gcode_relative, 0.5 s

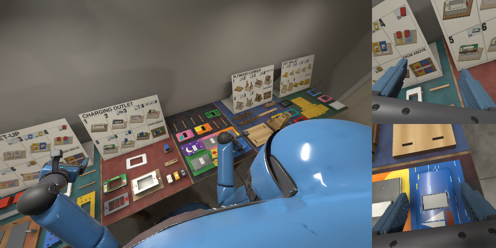R 338 -508 33, 1 -69 -73, -100 -1 0, 86. L 503 321 220, 83 8 -55, -25 -82 -51, 86. Base. Camera 100 -32 728, 59 -26 -77, -41 -91 0

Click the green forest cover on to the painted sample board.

T1 G91 G1 X66.9 Y-2.4 Z28.7 A1.2 B0.0 C-0.6 S86.3
